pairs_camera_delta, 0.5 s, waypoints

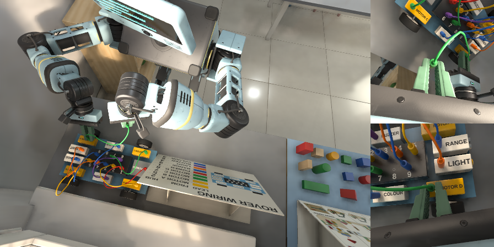R -381 54 772, -10 83 55, -99 -13 1, 12. L -193 -1 647, -33 36 87, -91 14 -40, 12. Base. Camera 1565, 5 -39 -92

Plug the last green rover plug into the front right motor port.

R: position x=+0 y=+3 z=+6 rotation rx=+0.1 ry=+0.0 rz=+0.0 grip=-12 | L: position x=+0 y=+0 z=+0 grip=-12 | base forward=+0 left=+0 turn_left=+0.0
